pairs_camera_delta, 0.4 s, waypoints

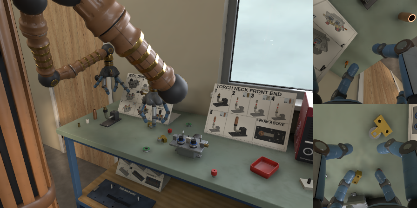R -12 94 1246, -1 94 33, 100 1 -1, 76, tips 0 -48 179, 48 -1 179, 0 48 179, -47 0 178. L -319 -94 1510, 1 94 35, -44 32 -84, 51, tips 0 35 179, 145 0 158, 0 -35 179, -145 0 158. Base. Camera 606, -1 -94 -35

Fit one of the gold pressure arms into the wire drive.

R: position x=-23 y=+2 z=+64 rotation rx=+1.2 ry=+3.0 rz=+0.1 grip=-1 thumb thumb_x=+0 thumb_y=+0 thumb_z=+0 index index_x=+0 index_y=+0 index_z=+0 middle middle_x=+0 middle_y=+0 middle_z=+0 ring ring_x=+0 ring_y=+0 ring_z=+0 | L: position x=+0 y=+0 z=+0 rotation rx=+0.0 ry=+0.0 rz=-0.1 grip=+1 thumb thumb_x=+0 thumb_y=+0 thumb_z=+0 index index_x=+1 index_y=+0 index_z=+0 middle middle_x=+0 middle_y=+0 middle_z=+0 ring ring_x=-1 ring_y=+0 ring_z=-1 | base forward=+0 left=+0 turn_left=+0.0
